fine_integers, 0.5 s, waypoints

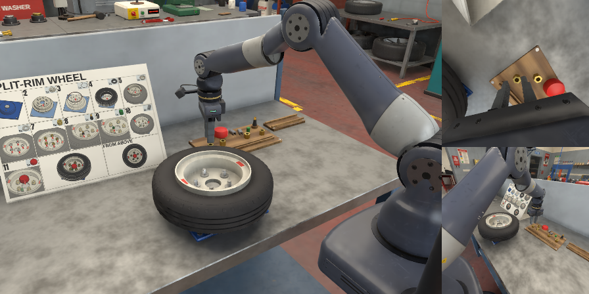R 655 123 57, 0 0 -100, 93 -36 0, 27. Base. Camera -202 661 573, 73 -49 -48, -55 -83 2
65536,12303,5666,-25912,-17730,2,2669,0,0,0

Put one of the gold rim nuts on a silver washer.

65650,11723,2862,-25924,-17708,-49,2669,-2,-2,0
